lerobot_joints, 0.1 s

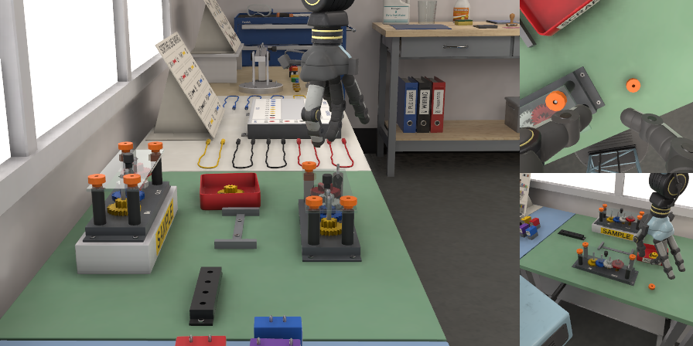R joints -10 33 -23 122 26 29 71, 597 -88 143, 1 0 -100, -24 -97 0, 32, tips 0 -29 175, 30 124 157, 0 26 178, -30 124 158. Torso joints 566. Base. Camera 284 1317 462, 29 -92 -27, -95 -30 -1
{"j1.pos": -9.8, "j2.pos": 33.2, "j3.pos": -22.9, "j4.pos": 121.9, "j5.pos": 26.5, "j6.pos": 29.3, "j7.pos": 71.0, "grip.pos": 21, "thumb_x.pos": 0.0, "thumb_y.pos": -28.6, "thumb_z.pos": 175.3, "index_x.pos": 30.3, "index_y.pos": 124.4, "index_z.pos": 157.0, "middle_x.pos": 0.0, "middle_y.pos": 26.4, "middle_z.pos": 177.7, "ring_x.pos": -30.3, "ring_y.pos": 123.5, "ring_z.pos": 158.1, "t1.pos": 565.5, "forward.pos": 0.0, "left.pos": 0.0, "turn_left.pos": 0.0}

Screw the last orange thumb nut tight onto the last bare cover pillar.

{"j1.pos": -4.0, "j2.pos": 36.7, "j3.pos": -21.0, "j4.pos": 121.8, "j5.pos": 29.5, "j6.pos": 26.3, "j7.pos": 68.0, "grip.pos": 21, "thumb_x.pos": 0.0, "thumb_y.pos": -28.1, "thumb_z.pos": 175.1, "index_x.pos": 30.3, "index_y.pos": 124.2, "index_z.pos": 157.2, "middle_x.pos": 0.0, "middle_y.pos": 26.5, "middle_z.pos": 177.6, "ring_x.pos": -30.3, "ring_y.pos": 125.5, "ring_z.pos": 156.2, "t1.pos": 565.5, "forward.pos": 0.1, "left.pos": 0.0, "turn_left.pos": 0.0}
